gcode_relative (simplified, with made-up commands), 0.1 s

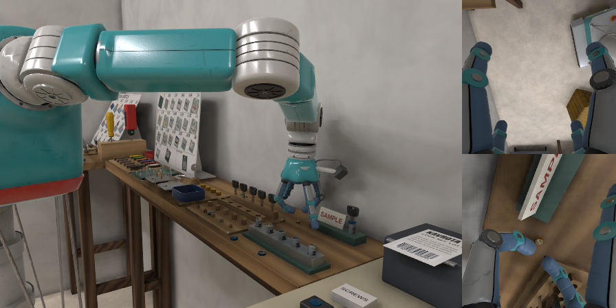R 469 -457 19, 1 3 -100, -78 62 2, 15, tips 0 -14 111, 90 0 114, 0 14 111, -92 0 112. L 269 502 236, 0 0 -100, 42 -91 0, 126, tips 0 73 123, 73 0 123, 0 -73 123, -73 0 123. Base. Camera -240 -864 294, 75 64 -18, 65 -76 0

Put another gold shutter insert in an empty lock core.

T1 G91 G1 X-0.6 Y0.3 Z-7.1 A-0.7 B0.2 C0.6 S15.5
